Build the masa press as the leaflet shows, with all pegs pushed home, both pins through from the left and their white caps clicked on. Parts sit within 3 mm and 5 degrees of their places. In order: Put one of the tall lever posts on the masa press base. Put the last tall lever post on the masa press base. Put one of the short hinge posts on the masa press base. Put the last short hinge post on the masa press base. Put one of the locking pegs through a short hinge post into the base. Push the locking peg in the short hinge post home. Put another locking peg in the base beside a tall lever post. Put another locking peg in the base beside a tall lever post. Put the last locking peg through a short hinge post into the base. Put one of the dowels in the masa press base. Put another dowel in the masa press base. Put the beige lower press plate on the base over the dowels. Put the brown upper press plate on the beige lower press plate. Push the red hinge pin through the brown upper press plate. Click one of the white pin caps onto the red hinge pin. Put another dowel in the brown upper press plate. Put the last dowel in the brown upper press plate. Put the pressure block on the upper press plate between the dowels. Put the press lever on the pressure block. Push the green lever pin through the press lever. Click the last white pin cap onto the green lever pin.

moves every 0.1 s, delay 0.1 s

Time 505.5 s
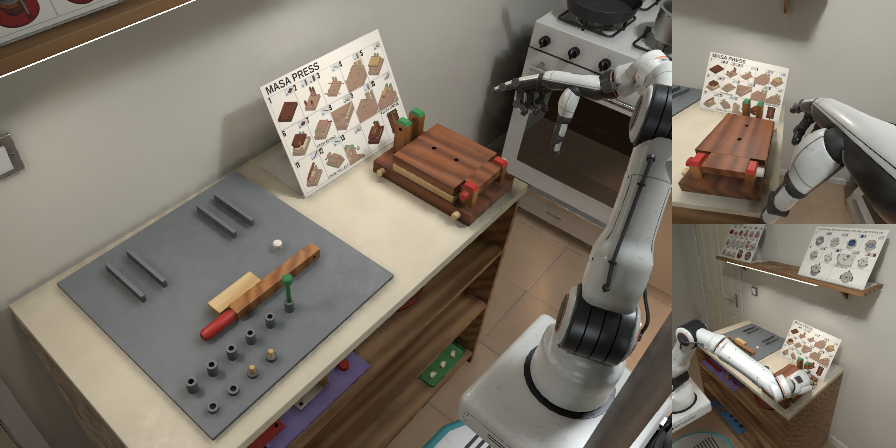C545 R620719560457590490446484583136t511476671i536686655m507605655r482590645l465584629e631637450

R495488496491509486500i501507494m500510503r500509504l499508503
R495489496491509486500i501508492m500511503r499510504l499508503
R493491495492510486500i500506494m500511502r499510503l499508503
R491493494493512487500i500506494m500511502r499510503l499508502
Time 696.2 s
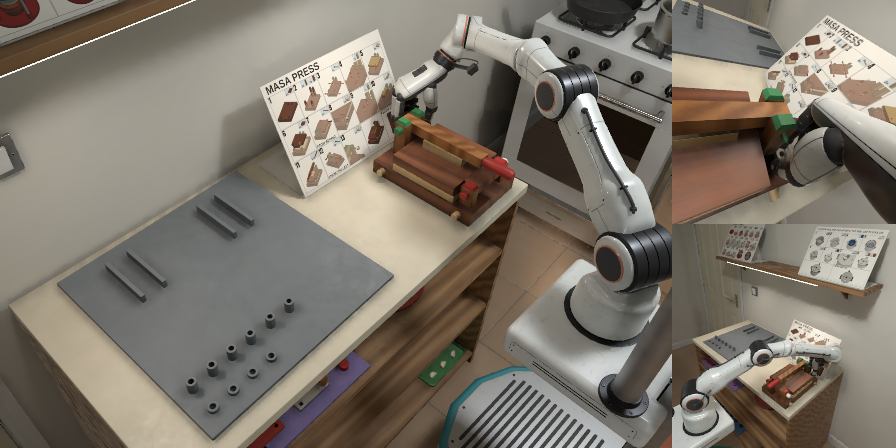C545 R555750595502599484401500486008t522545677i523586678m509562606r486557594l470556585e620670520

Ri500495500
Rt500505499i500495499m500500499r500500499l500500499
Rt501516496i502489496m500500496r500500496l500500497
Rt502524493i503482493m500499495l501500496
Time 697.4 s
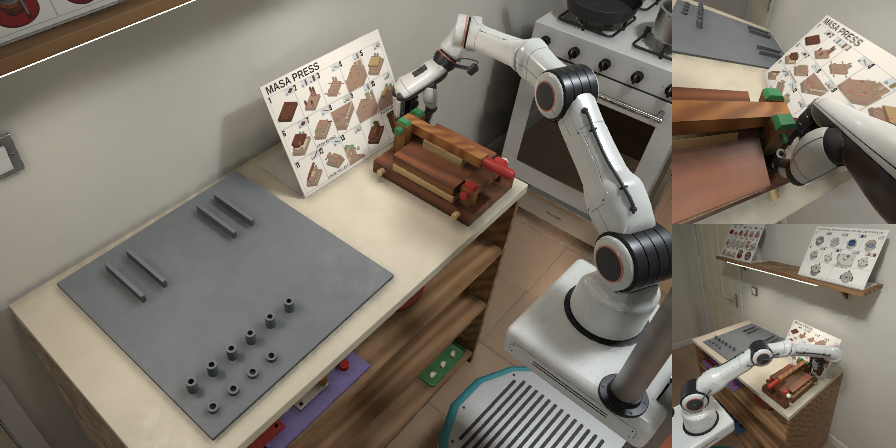C545 R555750595502599484401500486004t522547676i524582678m509562592r486558582l470558574e620670520

Rr499502498
R501498499
R501496500m500501499r499502499
R501493501
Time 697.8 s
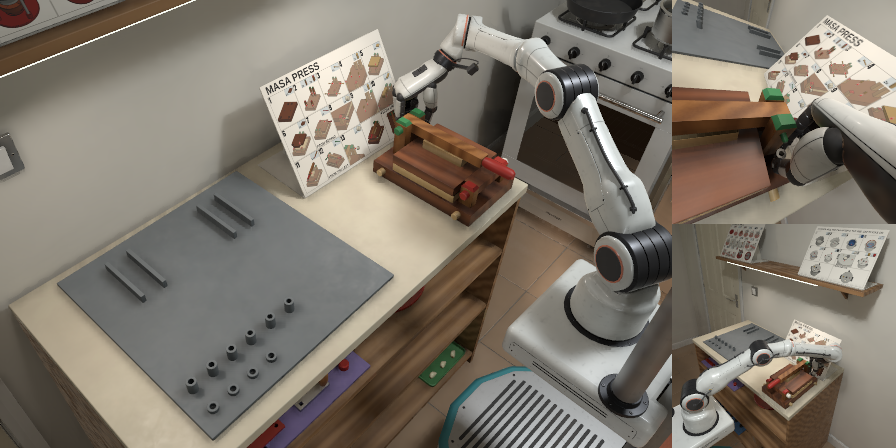C545 R556749595502599484401500486004t522547676i524582678m509563590r486560580l469559573e620670520

R501492502
R501489502
R501486502
R501482501
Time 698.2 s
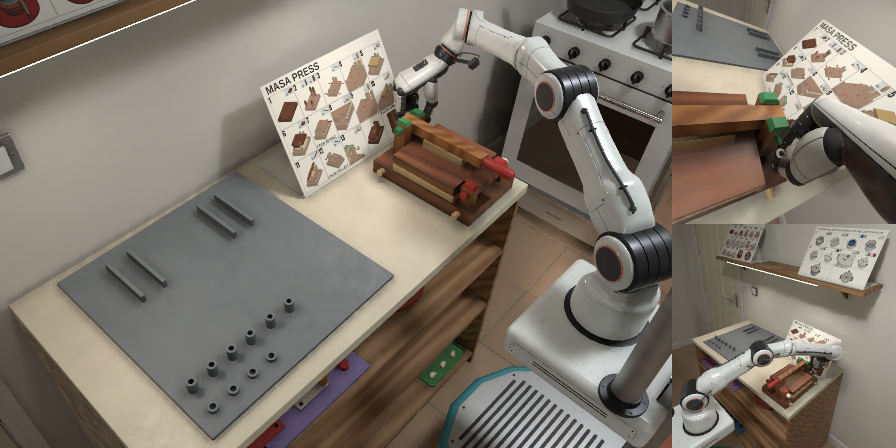C545 R556745596502599484401500486005t522547676i524582678m509564589r486560580l469559573e620671520

R502481501
R502481501
R501483501
R500488500
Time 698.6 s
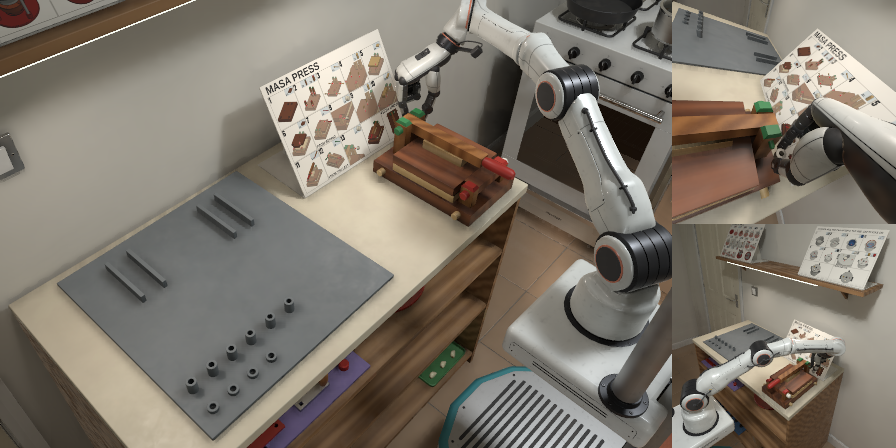C545 R556737597502599484401500486005t522547676i524582678m509564589r486560580l469559573e620671520

R501494499
hold
hold
hold
R501491499
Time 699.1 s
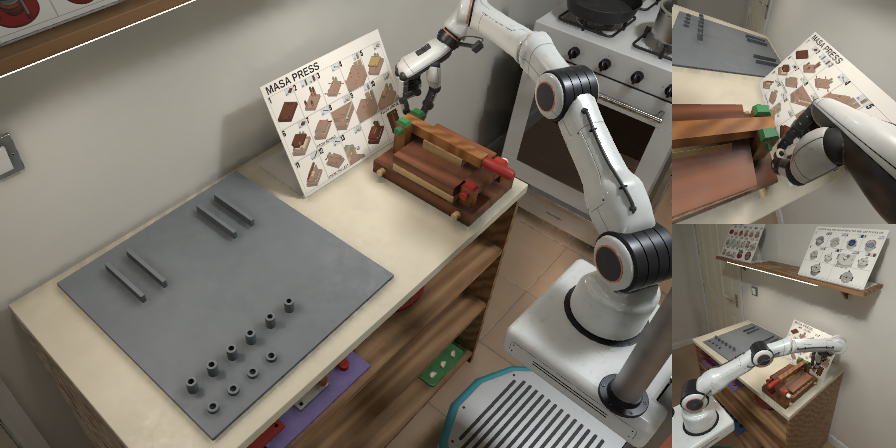C545 R556736597502599484401500486005t522547676i524582678m509564589r486560580l469559573e620671520

R502481500
R502469500501501500500
R502464498502502500500
R502462492504504500500
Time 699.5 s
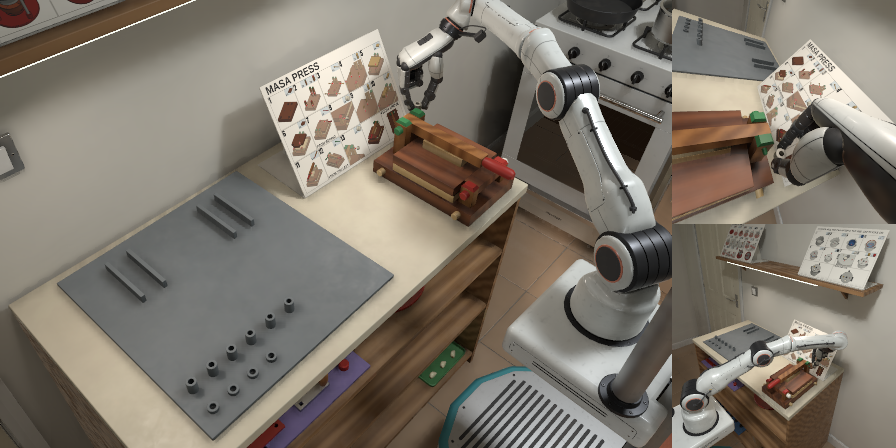C545 R557725598502599485401500488005t522547676i524582678m509564589r486560580l469559573e621669519

R502465486505506500500
R501467481507508499500
R499473478508509499500
R495480474509508499500
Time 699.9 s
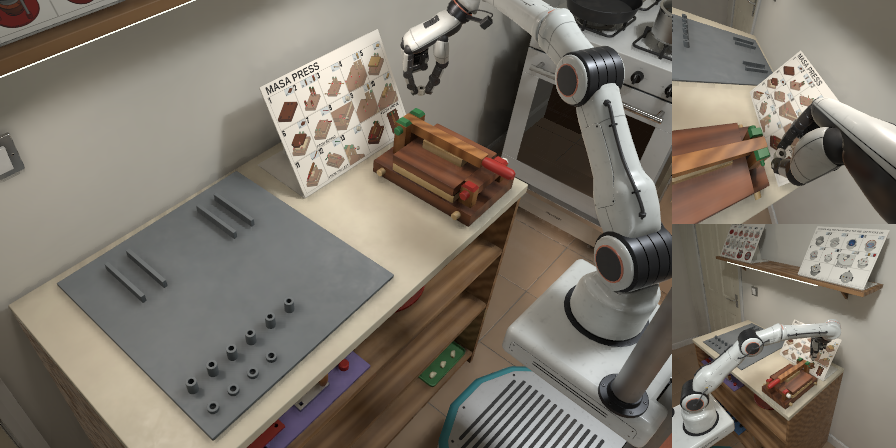C545 R557712591501600494400501499005t522547676i524582678m509564589r486560580l469559573e624649504

R490490469511507498500
R484497464513507497500
R481500460514507496500
R480500459514506496500t503523492r500501499
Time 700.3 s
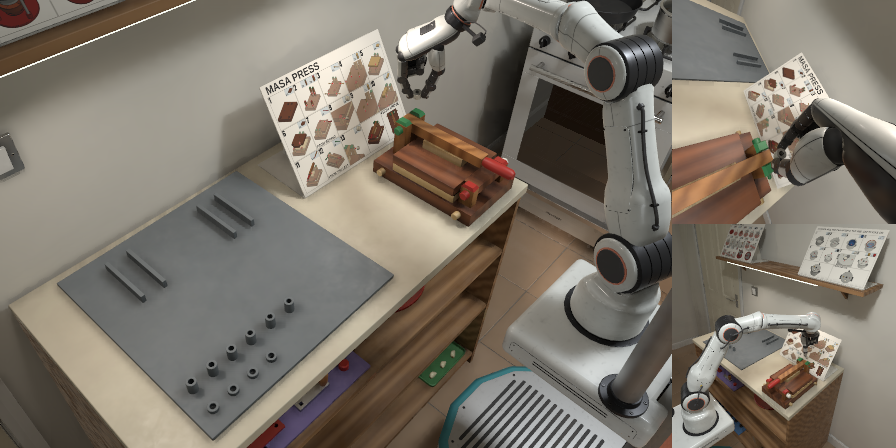C545 R551710578506599511401504511005t522547676i524582678m509564589r486560580l469559573e628634481

R479500459514506496500
R480501461514506496500
R481502462513506496500
R481504463513506497500
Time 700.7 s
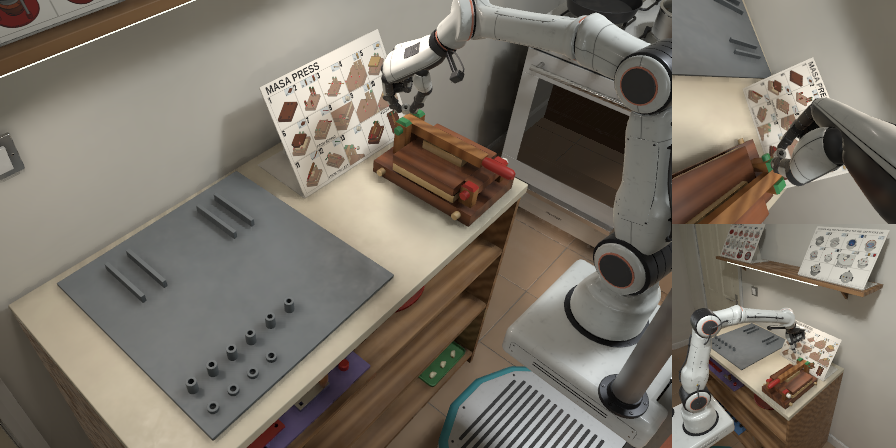C545 R543711562514595530403507522004t523547676i524583678m509564589r486561580l469559572e632628463

R481504465513505497500
R482503467512505497500
R483503468510505497500
R484503468510505497500
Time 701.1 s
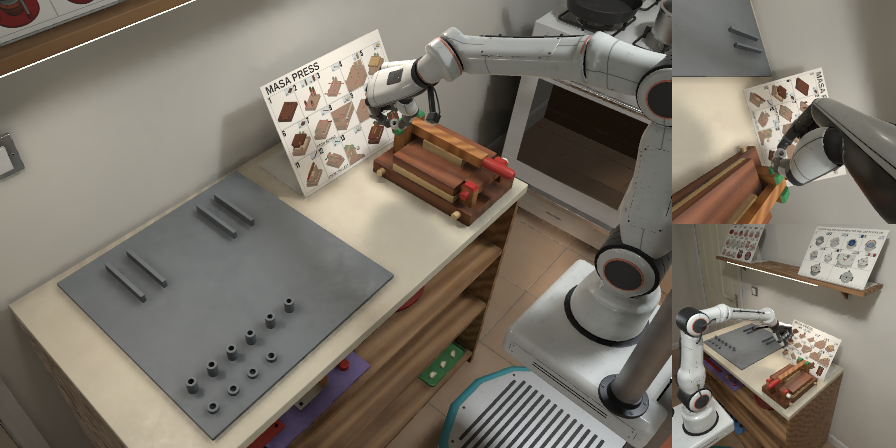C545 R535712548521587544405507531004t523548676i524583678m509564589r486561580l469559572e635626454

R485504468511505496500
R484504468512506496500
R482504468512506497500
R481504467512506497500
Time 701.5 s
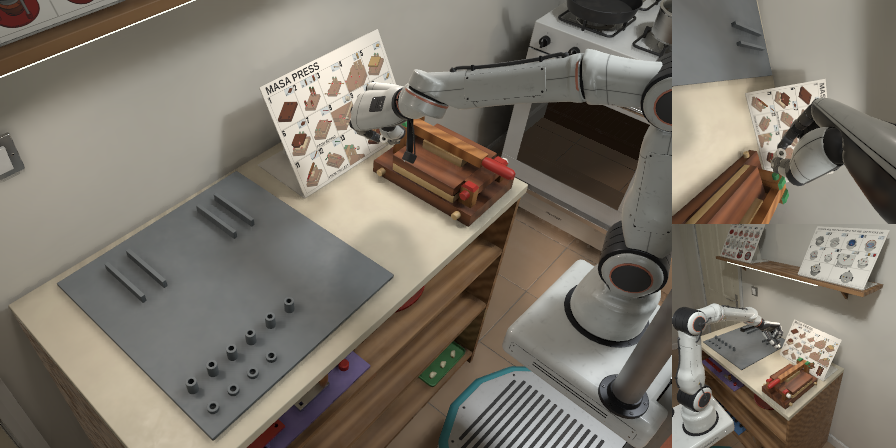C545 R528714535529577556409505540004t523548676i524583678m509564589r486561580l469559572e632626452

R481504466512506496500
R481504467512506496500
R484504471511506496500
R489504479508504497500
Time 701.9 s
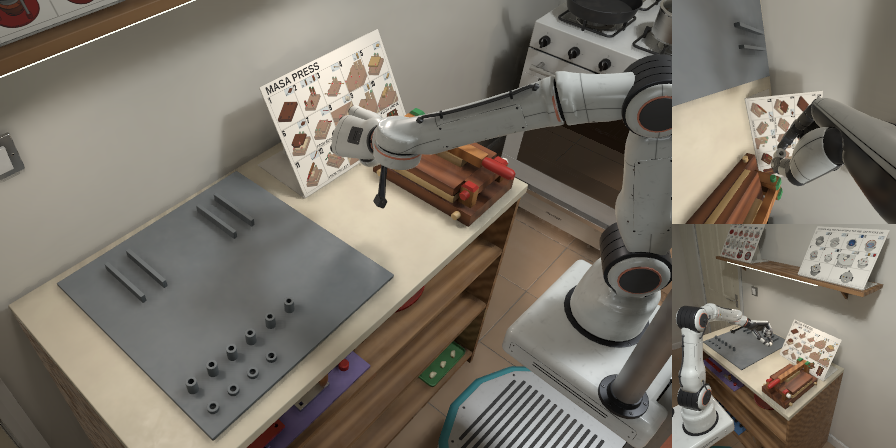C545 R520715521538565566413501549004t523548676i524583678m509564589r486561580l469559572e621628451

R494502487505503498500
R499501494
hold
Rt502521493
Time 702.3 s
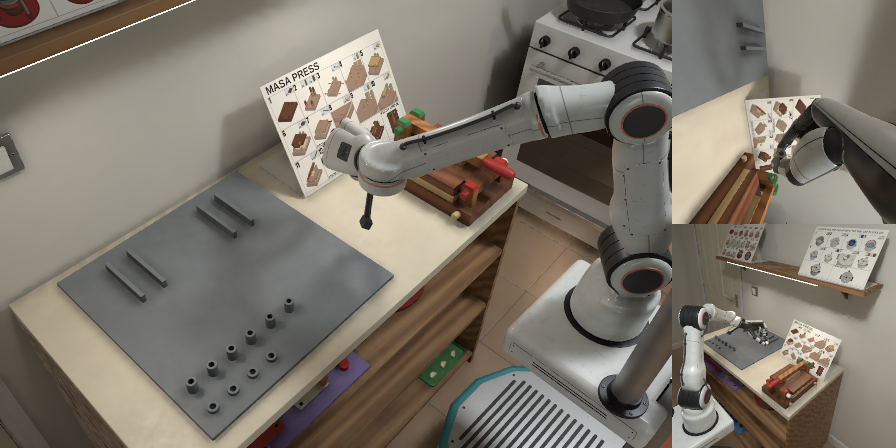C545 R519715517541561568414500551004t523548676i524583678m509564589r486561580l469559572e617630450

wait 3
R502500501
R502500502
hold
hold
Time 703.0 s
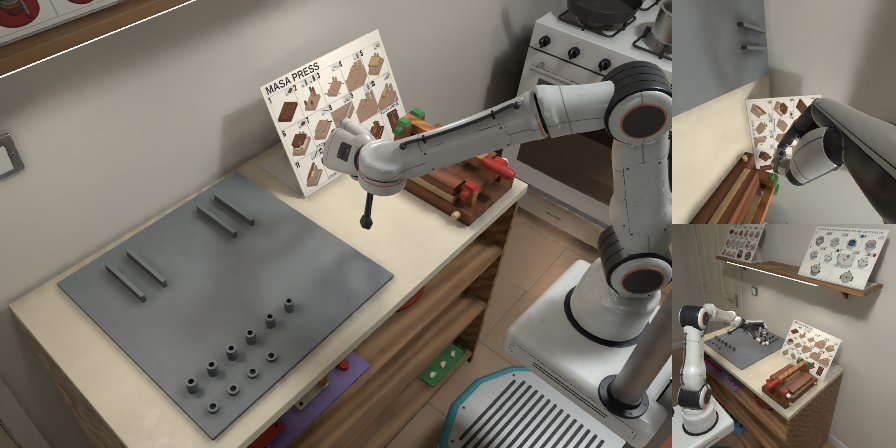C545 R519716518541561568414501551004t523548676i524583678m509564589r486561580l469559572e617630450

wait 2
R502504500e500505500
R502510500e500512500
R501517500e500519500
R501522500e499522500
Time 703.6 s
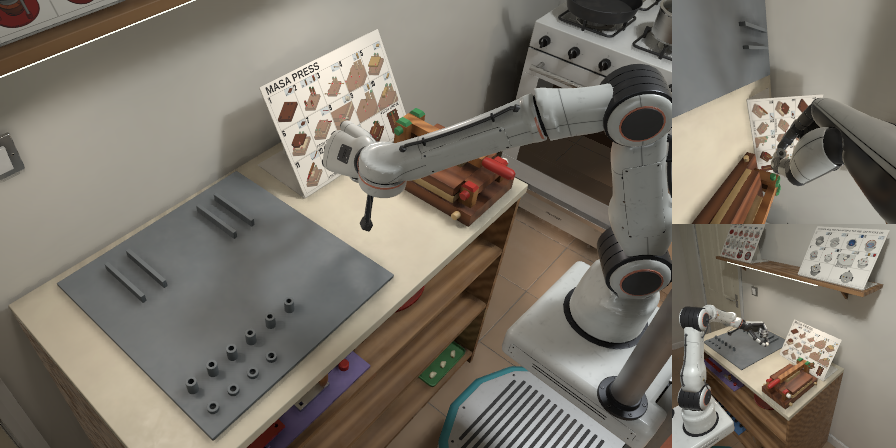C545 R519719518541561568414501551004t523548676i524583678m509564589r486561580l469559572e617634450

R502527500e498522500
R502524501e498521500
R501520501e500520500
R501518500e500520500
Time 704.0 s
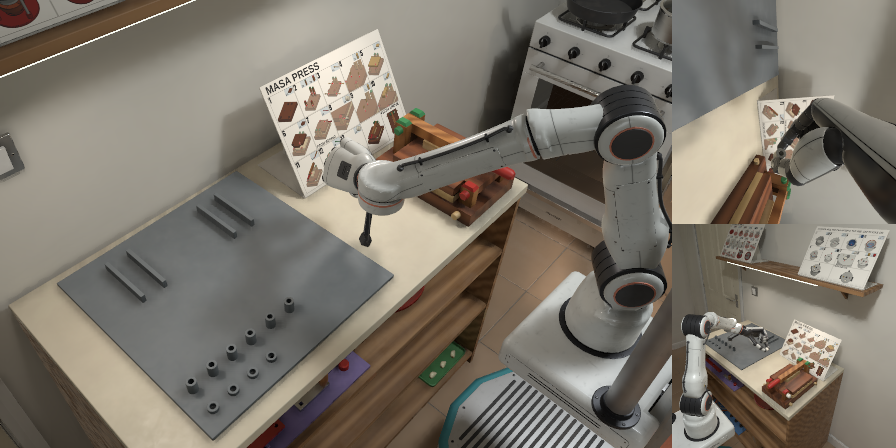C545 R519730518541561568414501551004t523548676i524583678m509564589r486561580l469559572e616644450

R502519500e500520500
R502518500e501520500
R501517500e501520500
R501520500e500521500
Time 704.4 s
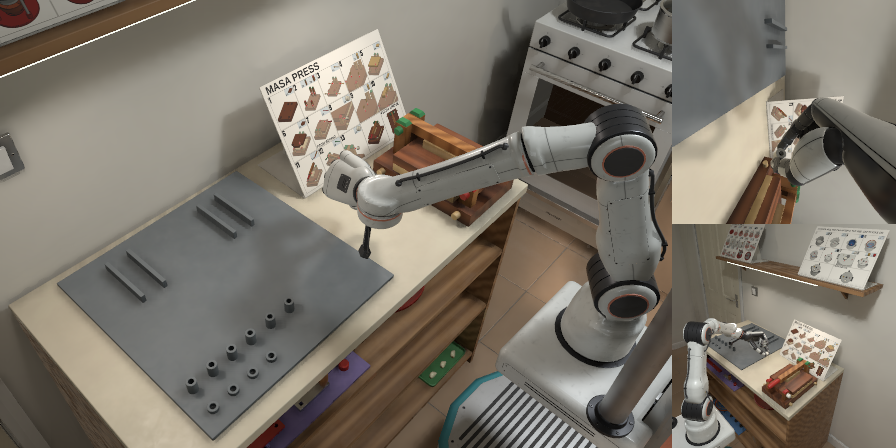C545 R519738518541561568414501551004t523548676i524583678m509564589r486561580l469559572e617652450

R501521500e499521500
R502519501e500520500
R502518500e500520500
R501518500e500520500
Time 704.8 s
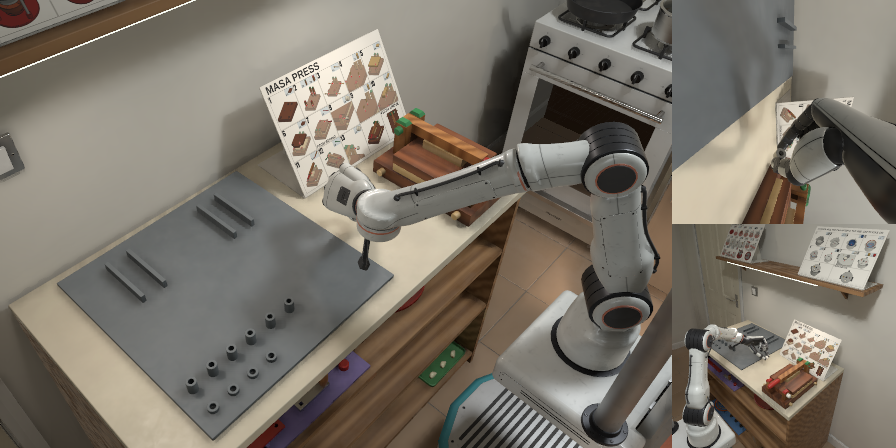C545 R519747518541561568414501551004t523548676i524583678m509564589r486561580l469559572e616661450

R501515500e501520500
R501509500e502516500
hold
hold
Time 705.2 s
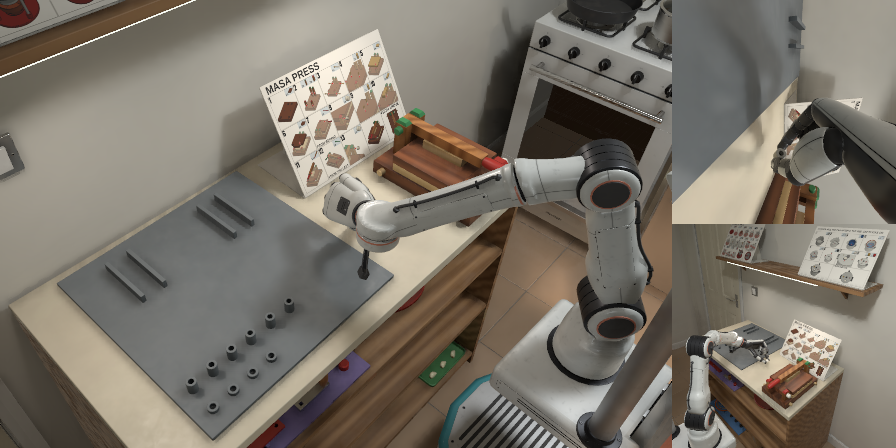C545 R519753518541561568414501551004t523548676i524583678m509564589r486561580l469559572e617667450

hold
hold
hold
R502504501
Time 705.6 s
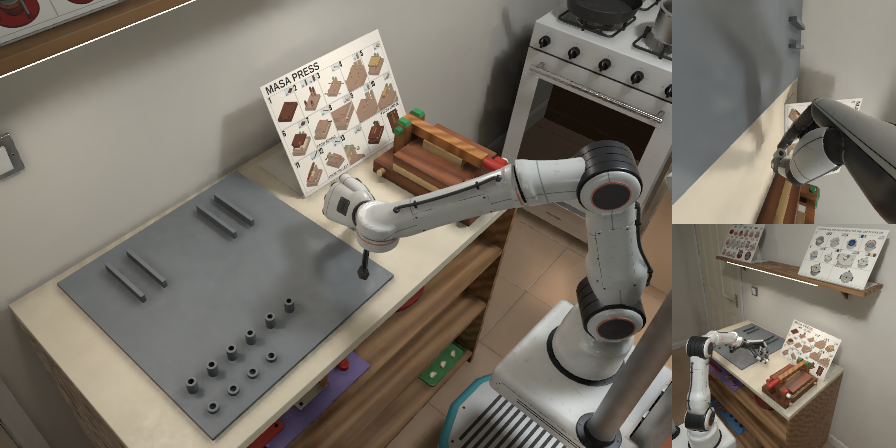C545 R519753518541561568414501551004t523548676i524583678m509564589r486561580l469559572e617667450

R502508501
R502511500
R501511499
R501511500
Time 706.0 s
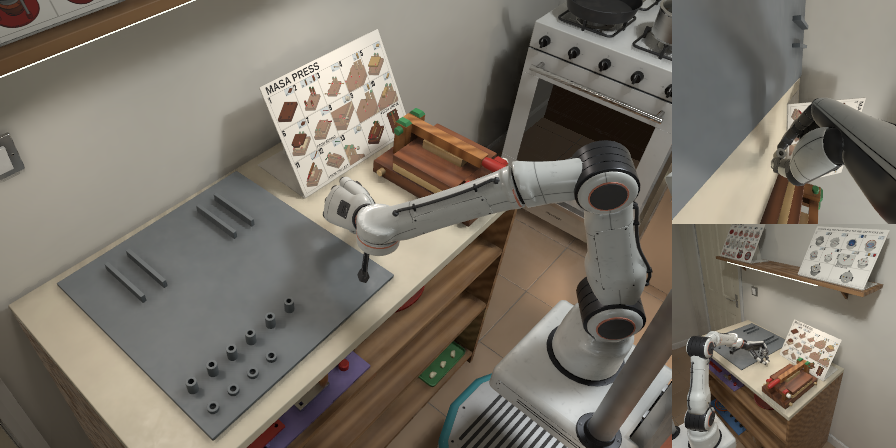C545 R519757518541561568414501551004t523548676i524583678m509564589r486561580l469559572e615668450

R501509500
R501506500
R501504500
R501502501
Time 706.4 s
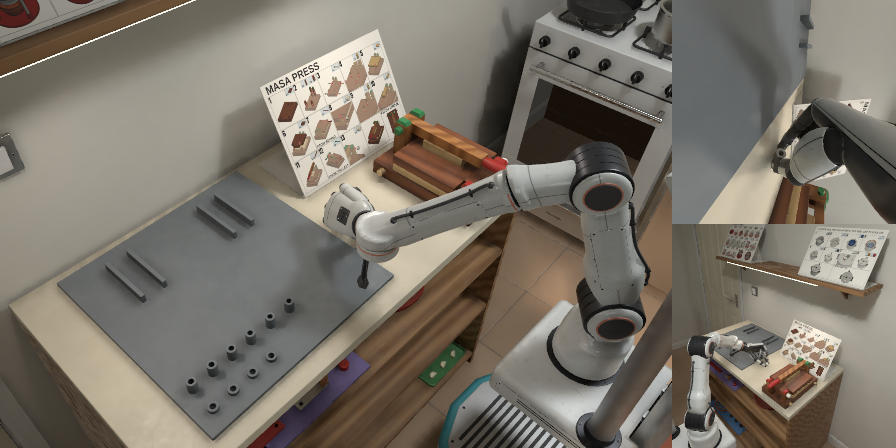C545 R519760518541561568414501551004t523548676i524583678m509564589r486561580l469559572e614668450

hold
hold
Rt501516495i502484494
Rt500505499i500494499
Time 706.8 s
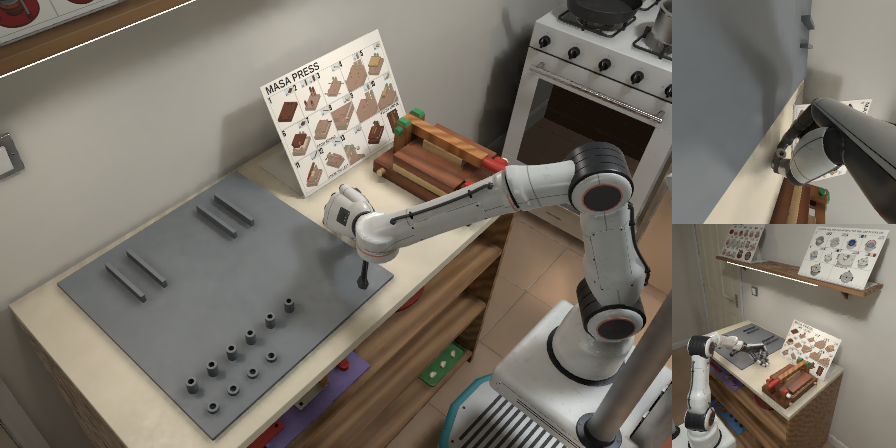C545 R519761518541561568414501551004t523547676i524583678m509564589r486561580l469559572e614668450

Rt500499500i500501500
Ri500501500
Rt501499500i501502500
Rt501498500i500502500
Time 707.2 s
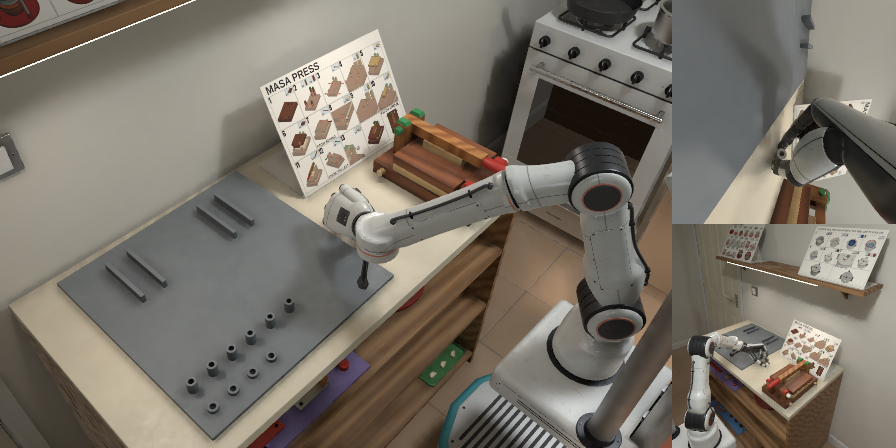C545 R519761518541561568414501551008t522545676i524585678m509564589r486561580l469559572e614668450

Rt501496500i500504500
hold
Rt500499500i499504500
Rt500501500
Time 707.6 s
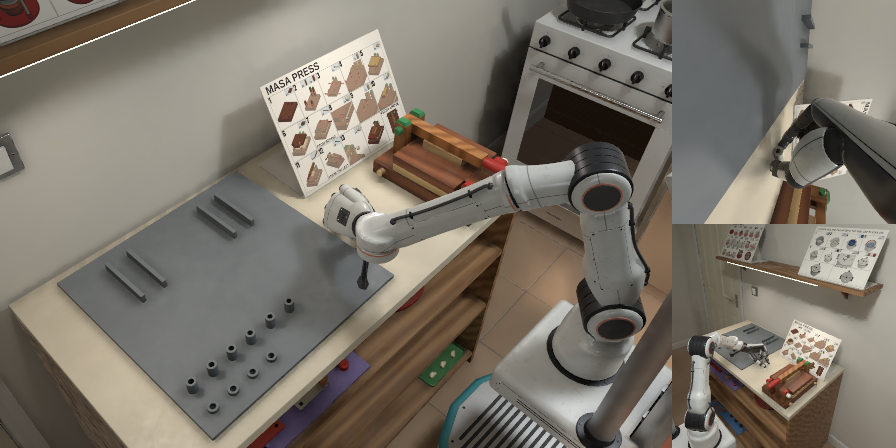C545 R519761518541561568414501551013t523542676i523588678m509564589r486561580l469559572e614668450

Ri500502500
Ri501500500
Ri500499500
hold
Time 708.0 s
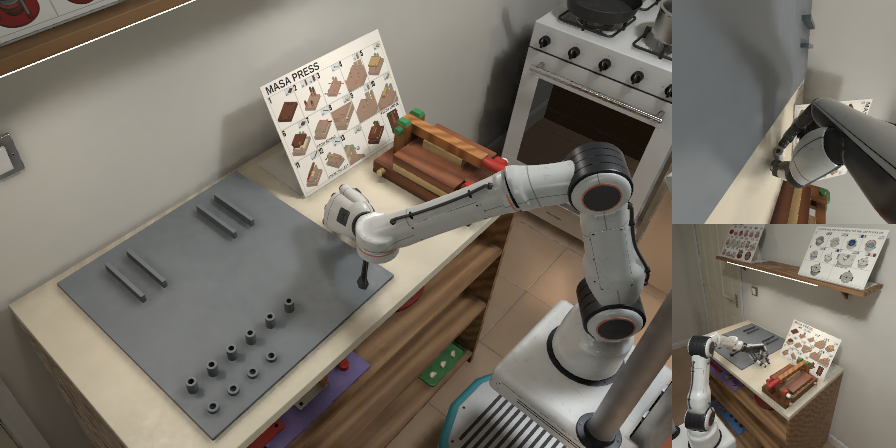C545 R519761518541561568414501551012t523543676i523590678m509564589r486561580l469559572e614668450

Ri500498500
Ri500499500
hold
hold
R502499500499499501500
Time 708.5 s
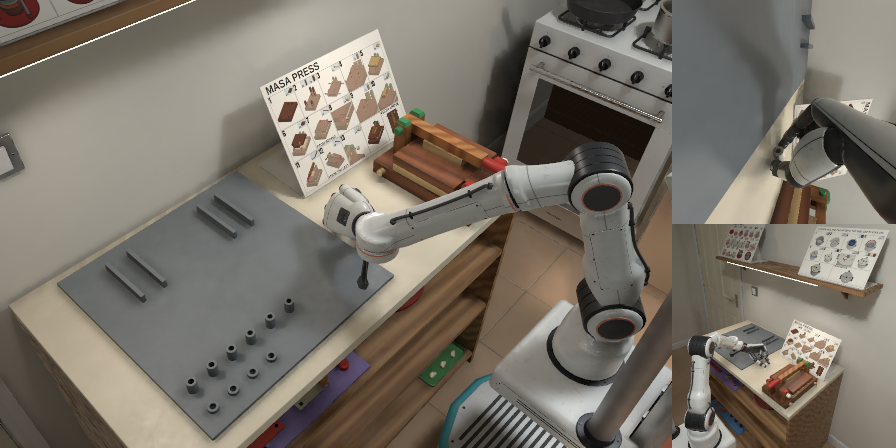C545 R519761518541561568414501551012t523543676i523589678m509564589r486561580l469559572e614668450

R502498501497499503500
R503497501494500505500
R503497502491500505500i500501500m500499503r500499502l500499502
R503497503489500506500t499500500m500500503l501498503
